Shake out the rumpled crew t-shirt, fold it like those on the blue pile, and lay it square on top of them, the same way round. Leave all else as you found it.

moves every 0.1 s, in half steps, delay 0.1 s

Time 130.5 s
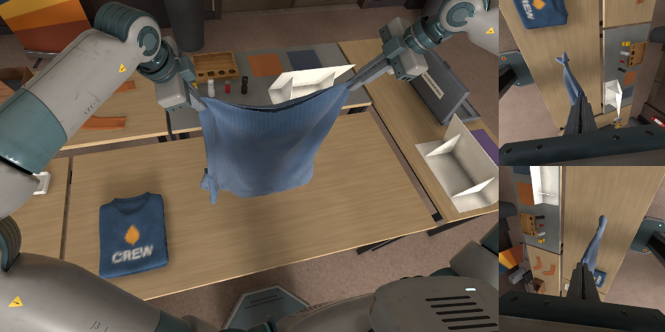C560 R578624387460590516523527407003e670578323 L481625363528590533476473593003e427580265

hold
hold
hold
hold
hold
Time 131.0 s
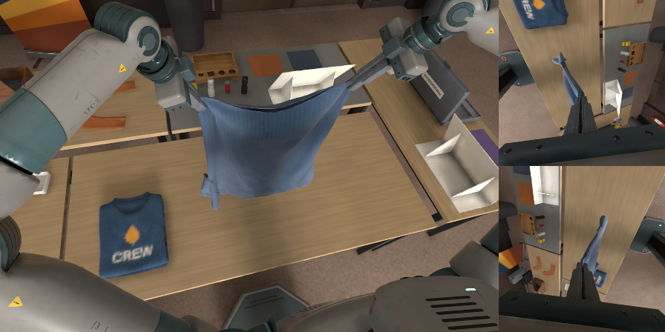C560 R578624387460590516523527407003e670578323 L481625363528590533476473593003e427580265

hold
hold
hold
hold
hold
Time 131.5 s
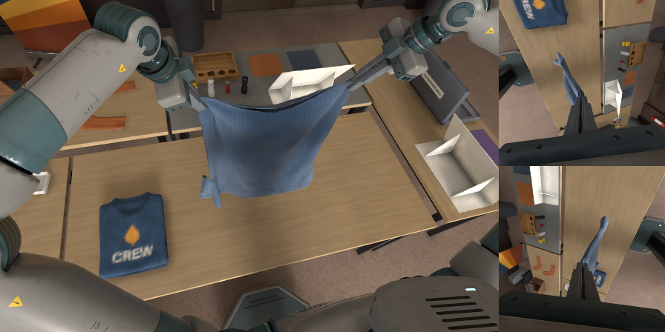C560 R578624387460590516523527407003e670578323 L481625363528590533476473593003e427580265

hold
hold
hold
hold
hold
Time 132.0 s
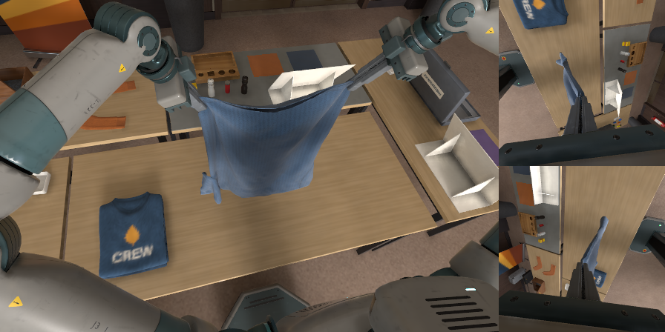C560 R578624387460590516523527407003e670578323 L481625363528590533476473593003e427580265

hold
hold
hold
hold
hold
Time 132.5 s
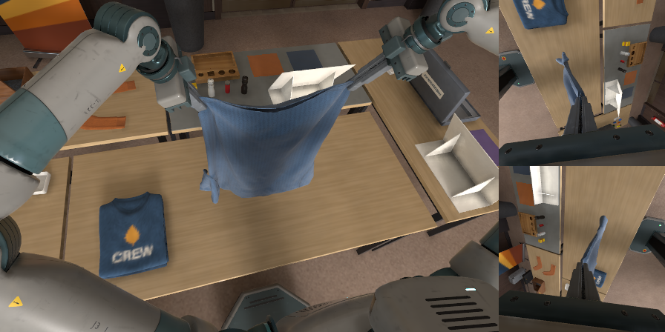C560 R578624387460590516523527407003e670578323 L481625363528590533476473593003e427580265

hold
hold
hold
hold
hold
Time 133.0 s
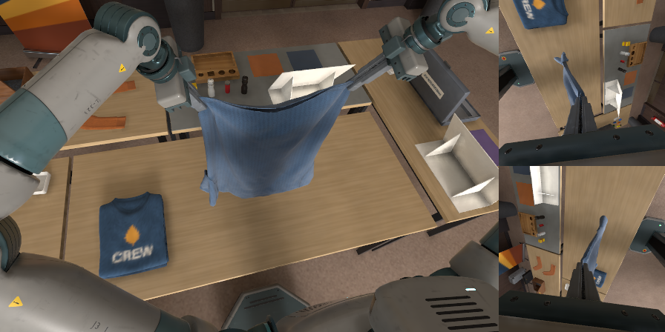C560 R578624387460590516523527407003e670578323 L481625363528590533476473593003e427580265

hold
hold
hold
hold
hold
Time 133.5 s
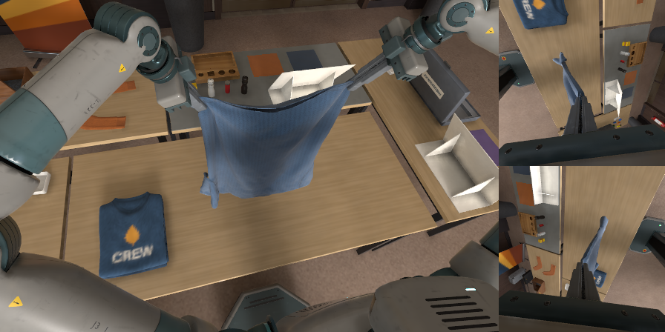C560 R578624387460590516523527407003e670578323 L481625363528590533476473593003e427580264

hold
hold
hold
hold
hold
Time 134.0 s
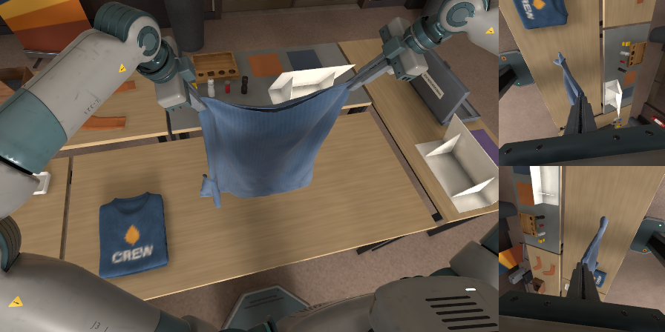C560 R578624387460590516523527407003e670578323 L481625363528590533476473593003e427580265

hold
hold
hold
hold
hold
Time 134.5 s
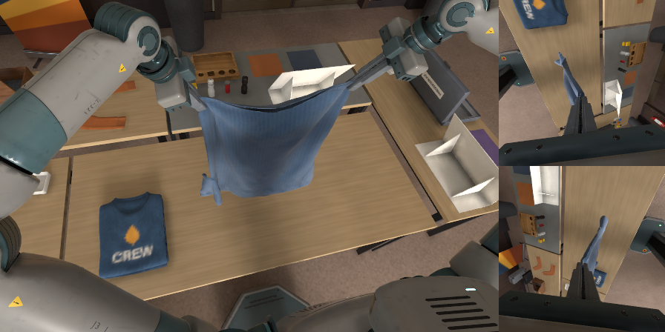C560 R578624387460590516523527407003e670578323 L481625363528590533476473593003e427580265

hold
hold
hold
hold
hold
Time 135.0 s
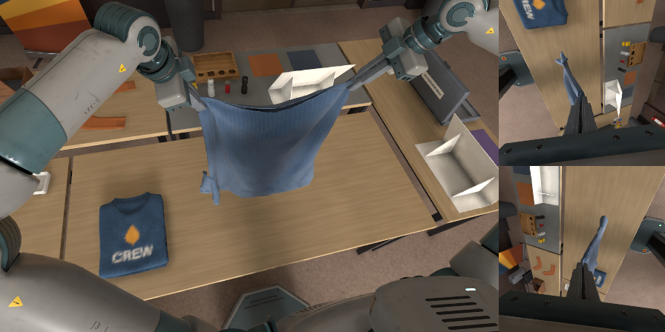C560 R578624387460590516523527407003e670578323 L481625363528590533476473593003e427580265

R502496485498500501500 L505496485
R505494471 L508494471501500497500
R511490450497500502500 L514490451500500496500e489498471
R516488433496498505500e538516485 L516488433498502494500e485500462
R520486421494498506500e544520484 L519486422496502493500
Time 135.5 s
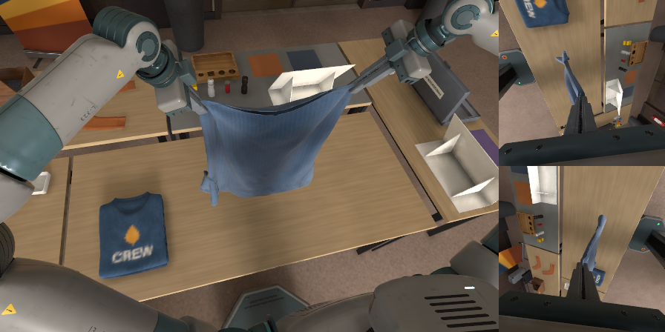C560 R578624383459590515523526406003e672578321 L482624359530590533476473593003e426580262

R523486417494498506500 L520486416496502493500
R522488419493498504500 L523486417496502493500e471522466
R520488421493498504500 L523488417496502493500e469528470
R520490421493498504500 L519488419496502493500e472526468
R518490417493498504500e541528486 L518488417495502492500e476518463
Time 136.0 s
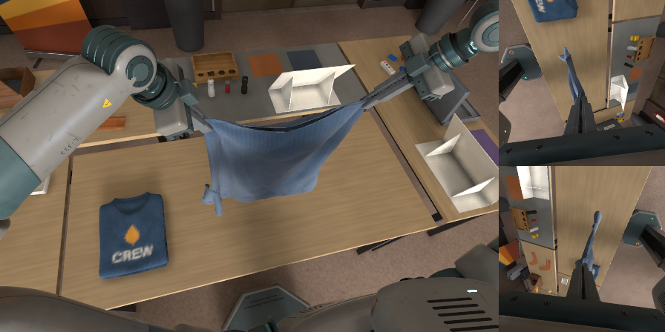C560 R583621367456589512523524406003e682581316 L487622344534589531476476594003e421582253

R520490416493498504500e540532489 L520486416495502492500
R523490417493498504500e538528485 L522486415496502493500e476522466
R522488419493498504500 L522486415496502493500e475530471
R520488421493498504500 L522486415496502493500
R518486420493498504500e532526487 L518486417496502493500
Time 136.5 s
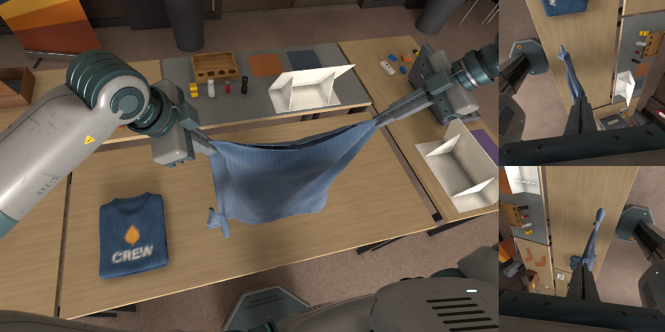C560 R587620352453588508523520405003e690586311 L490619327538588529476480595003e416586245

R517486418492498505500e531530490 L518488417496502493500e476532477
R518486417e531532492 L519488419496502493500e477532479
R520488416493498504500e527534494 L522490419496502493500
R521488418493498504500 L521488418496502493500e479532482
R522488419492498505500 L519490419496502493500e481530481
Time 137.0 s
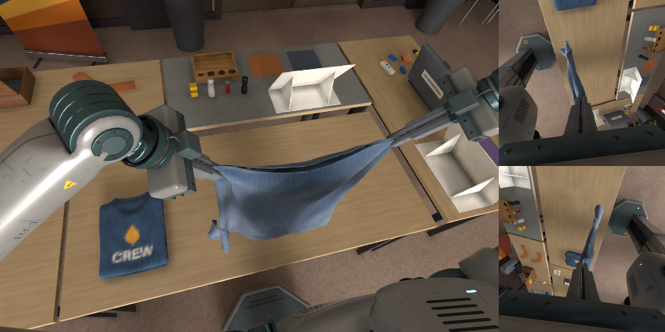C560 R590617336451587504523517404003e697591308 L494617312542587526476483596003e411592239

R520490430e521524492 L517492430496502493500
R514490444495500503500e515526502 L514494444
R510494463 L508494464498500497500
L505496482
L502498492499500498500
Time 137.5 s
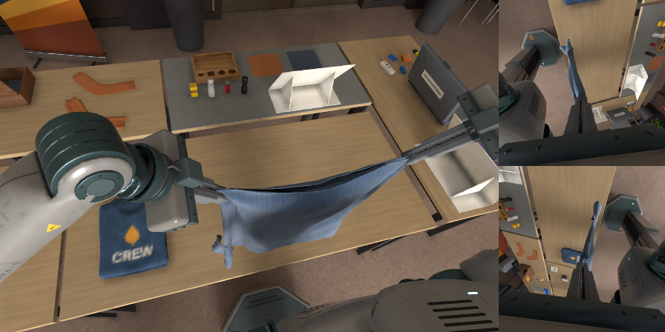C560 R593616325448586501523515404003e701596306 L497616300545586524476485596003e409596235

hold
hold
hold
hold
hold
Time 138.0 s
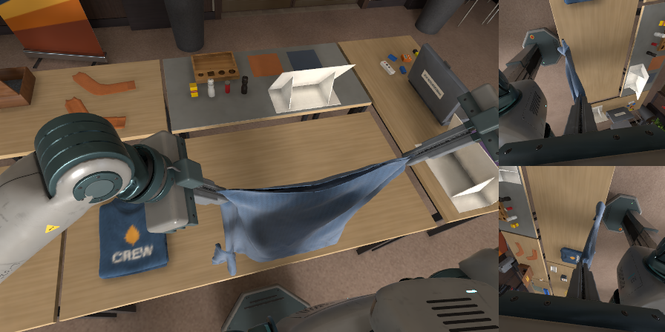C560 R593616324448586500523514404003e701597306 L497616300546586524476486596003e409597234

hold
hold
hold
R501506497e498508504 L501504497e499508503
R501518497e498518504 L501516497e499520503
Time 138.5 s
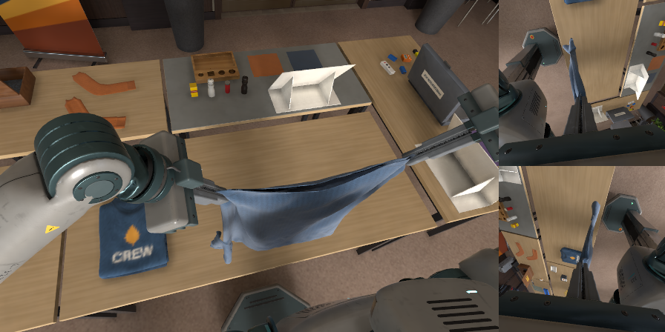C560 R593616324448586500523514404003e701597306 L497616300546586524476486596003e409597234

R501534497e498534504 L501532497e499536503
R501548497e499548503 L501548497e499548503
R501562497e502560503 L501564497e497560502
R501564497e502562503 L501566497e497562502
R501558497e501558502 L501560497e498558501
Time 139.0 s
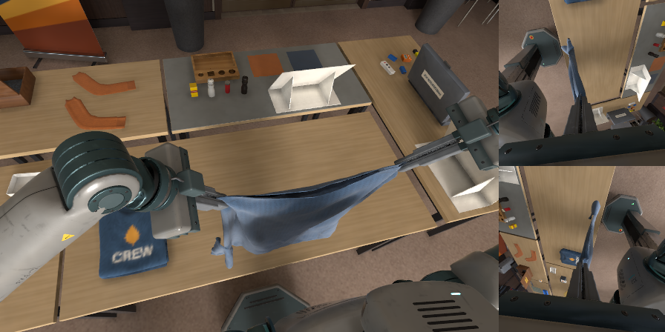C560 R593624324448586500523514404003e702604307 L497625300546586524476486596003e408603235

R501554497e498554501 L501554497e501556502
R502556496e498556501 L501556497e501556502
R502554496e498556501 L502554496e501556502
R501556497e499558503 L501556497e499558503
R501554497e498556504 L501554497e499556503
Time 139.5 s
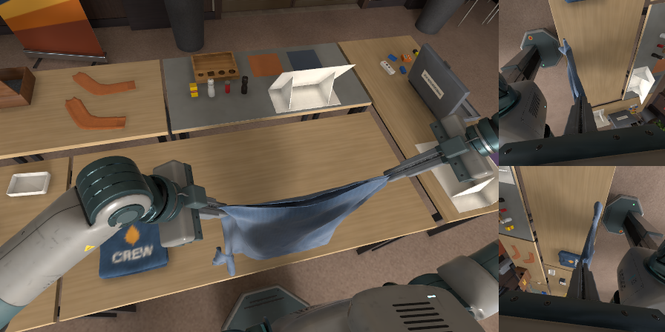C560 R593636324448586500523514404003e702615307 L497636300546586524476486596003e408615234

R501554497e498554504 L501552497e499556503
R501550497e498552501 L501550497e501554502
R501552497e498554501 L500552496e500556500
R500552496e498554501 L500552496e501556502
R501548497e497554502 L501548497e501554502
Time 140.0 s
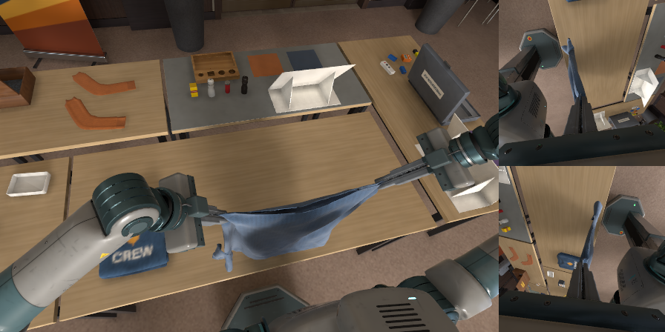C560 R593647325448586500523514404003e702626307 L497647300546586524476486596003e408626235

R501538497e496546500 L501538497e504546502
R501522497
L501510497
hold
hold
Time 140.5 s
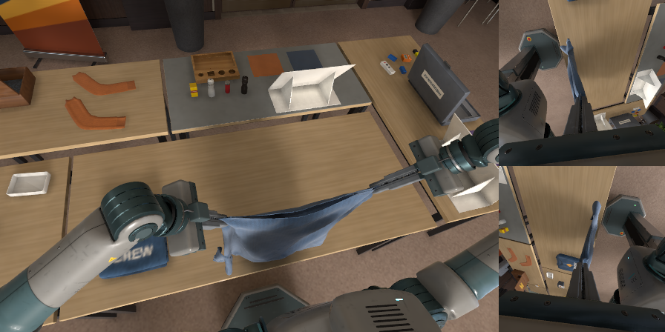C560 R593653325448586500523514404003e701634307 L497653300546586524476486596003e409634235

hold
hold
hold
hold
hold
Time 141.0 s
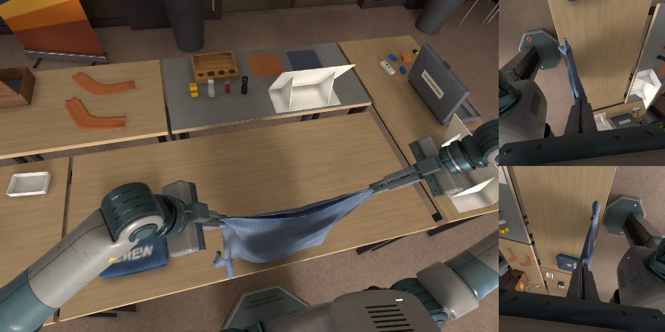C560 R593653324448586500523514404003e701634306 L497653300546586524476486596003e409634235

hold
hold
hold
hold
hold
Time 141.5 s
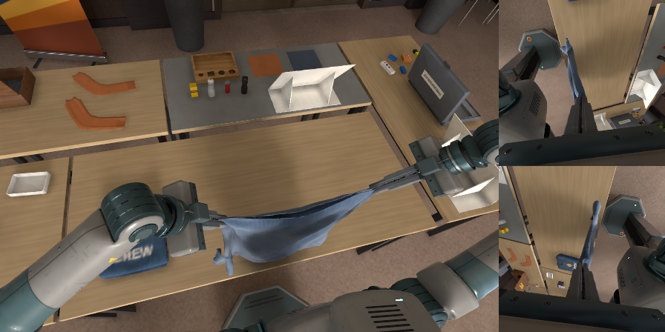C560 R593653324448586500523514404003e701634306 L497653300546586524476486596003e409634235

hold
hold
hold
hold
hold
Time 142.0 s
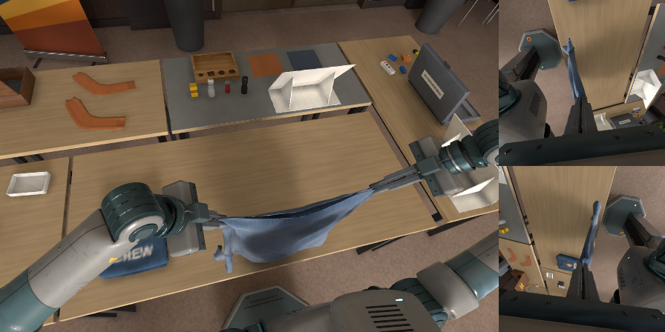C560 R593653324448586500523514404003e701634306 L497653300546586524476486596003e409634235

hold
hold
hold
hold
hold
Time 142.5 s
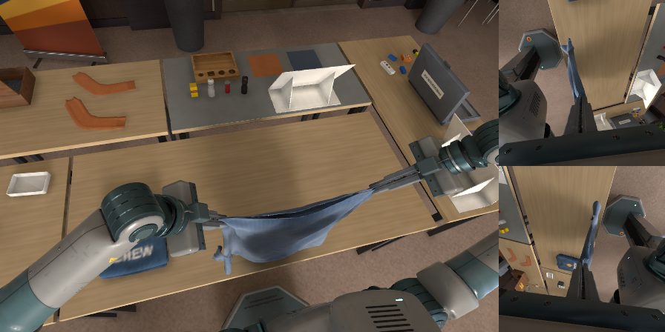C560 R593653324448586500523514404003e701634306 L497653300546586524476486596003e409634235

hold
hold
hold
hold
hold
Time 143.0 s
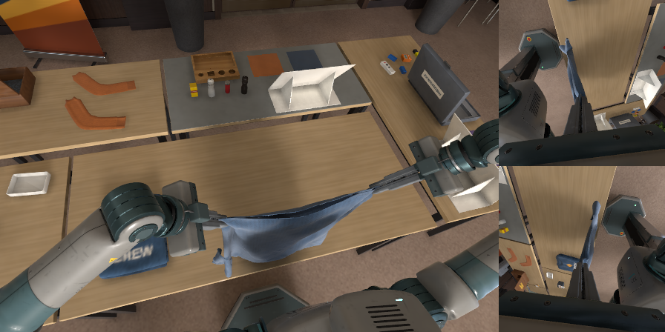C560 R593653324448586500523514404003e701634306 L497653300546586524476486596003e409634235

hold
hold
hold
hold
hold
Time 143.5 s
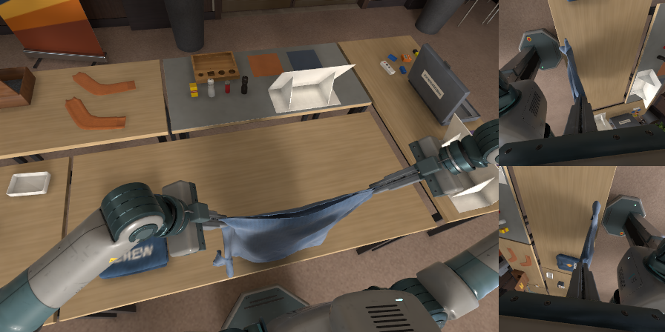C560 R593653324448586500523514404003e701634306 L497653300546586524476486596003e409634235

hold
hold
hold
hold
hold
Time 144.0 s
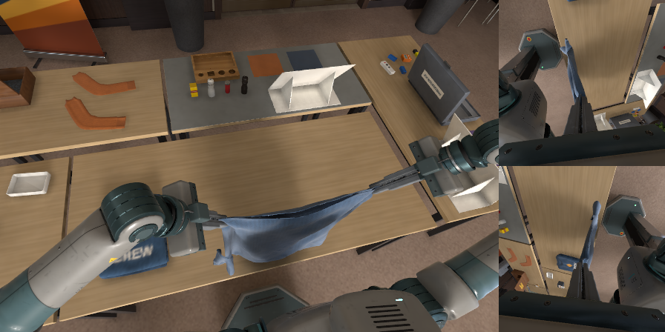C560 R593653324448586500523514404003e701634306 L497653300546586524476486596003e409634235

hold
hold
hold
hold
hold
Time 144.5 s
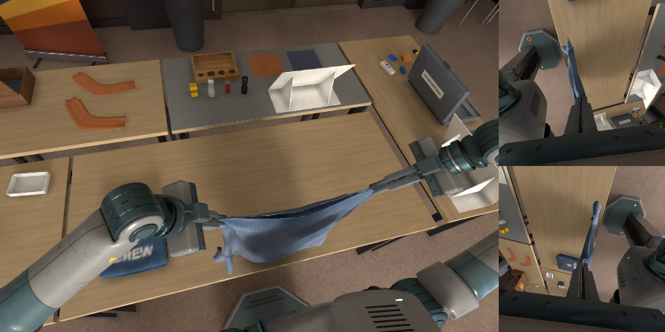C560 R593653324448586500523514404003e701634306 L497653300546586524476486596003e409634235

hold
hold
hold
hold
hold
